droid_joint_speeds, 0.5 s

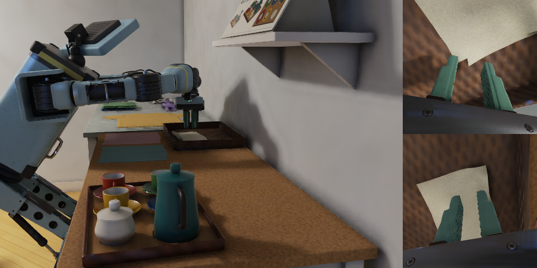R joints 130 14 -88 71 -86 94 -32, 602 -57 82, 0 0 -100, -100 0 0, 20. L joints 126 23 -89 64 91 -91 -82, 653 171 43, 0 0 -100, -84 55 0, 31. Torso joints 282. Base. Camera 336 -1682 378, 19 96 -20, 98 -19 0

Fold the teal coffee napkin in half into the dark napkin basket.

[0.00, 0.00, 0.00, 0.00, 0.00, 0.00, 0.00, 0.82, 0.10, -0.01, -0.02, 0.11, 0.08, -0.05, 0.64, 0.65, 0.000, 0.000, 0.000, 0.000]
